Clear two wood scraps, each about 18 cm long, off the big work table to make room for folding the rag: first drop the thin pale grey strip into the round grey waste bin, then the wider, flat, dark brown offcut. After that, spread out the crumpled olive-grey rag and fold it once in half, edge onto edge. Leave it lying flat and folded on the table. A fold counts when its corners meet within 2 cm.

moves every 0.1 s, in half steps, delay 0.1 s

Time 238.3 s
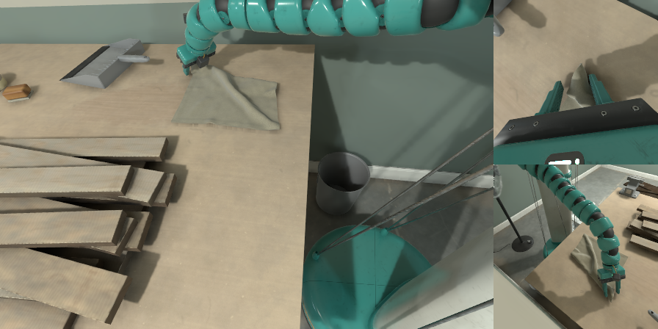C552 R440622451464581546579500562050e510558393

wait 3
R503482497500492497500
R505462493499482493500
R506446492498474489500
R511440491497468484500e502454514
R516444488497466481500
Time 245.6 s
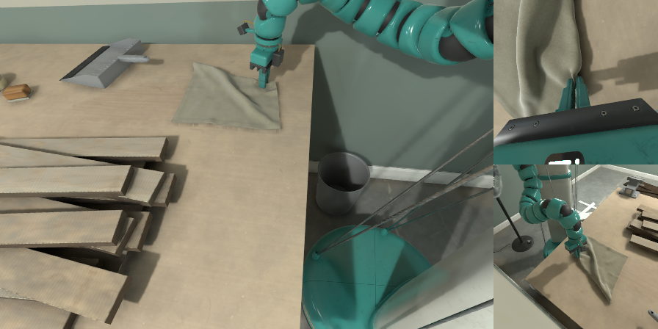C552 R498622420488599506545500589005e558571418

hold
hold
R497490497507502505500
R496478495512502511500
R495466491518502514500
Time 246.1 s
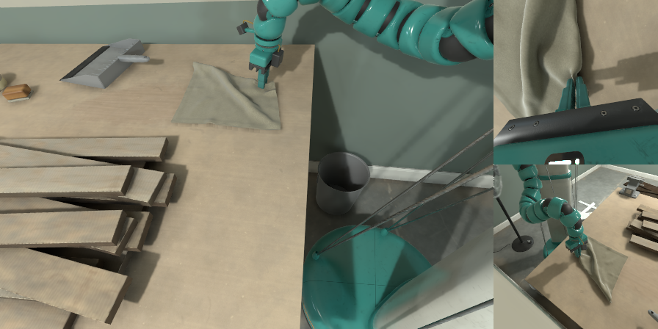C552 R497620419484598511546498589005e560570417

R495460491520502517500
R492454488524502519500e518494487
R494450490524504519500
R491444487525504516500
R492444488525504513500e495470486
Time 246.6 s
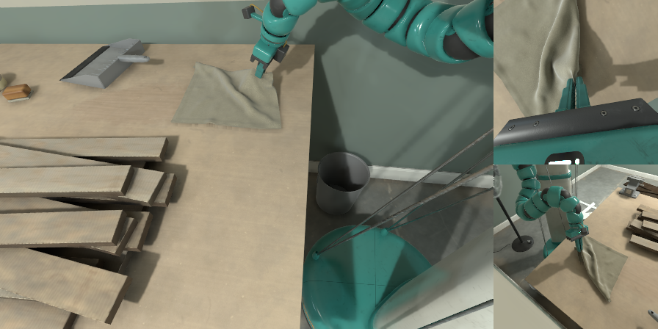C552 R496607416469590531549487586005e563566415

R492452491521504508500e495462488
R493464492515504505500e496466490
R495480494508502503500
hold
R500498497
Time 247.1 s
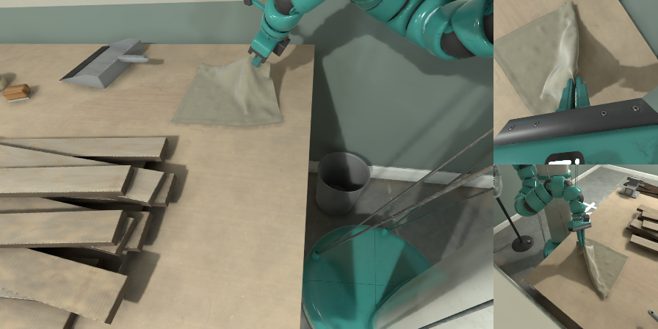C552 R494599415465584542552480583005e562560413

hold
hold
hold
hold
hold
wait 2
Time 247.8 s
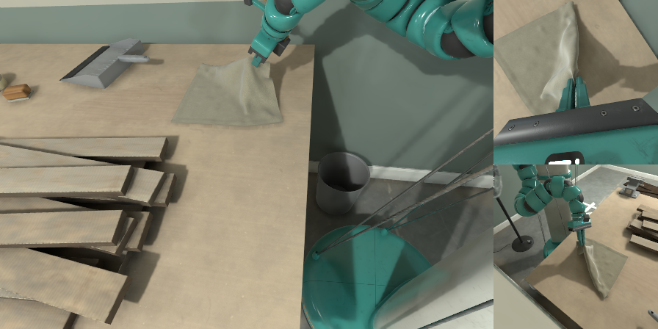C552 R494599415465584542552480583005e562560413

hold
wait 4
R495514494496498498500e495518497
R487530488492496497500e489534491
R480538483490496495500e488534486
R476538479490494495500e481532485
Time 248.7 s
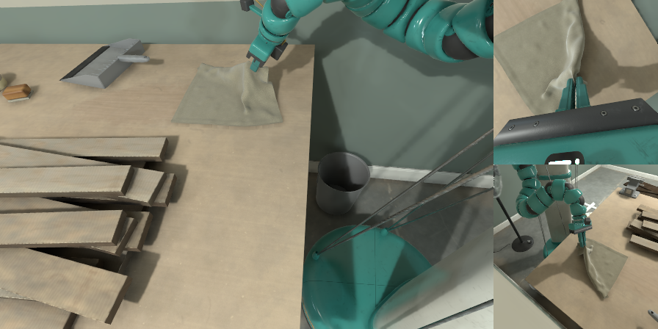C552 R492605413466587536550483585005e560565411

R473534476489494494500
R473532476486494491500
R475532477485494486500
R481536482485494483500
R488532486488494486500
